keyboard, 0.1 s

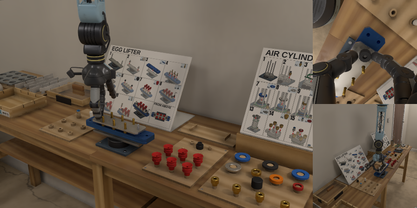R -207 484 1184, 0 100 0, 6 0 100, 26, tips 0 -26 176, 30 125 157, 0 23 178, -30 123 158. Base. Camera 1381, 0 36 93, 100 1 0

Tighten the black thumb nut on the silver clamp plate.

> x9 thumb 0 2 0 middle 0 1 0
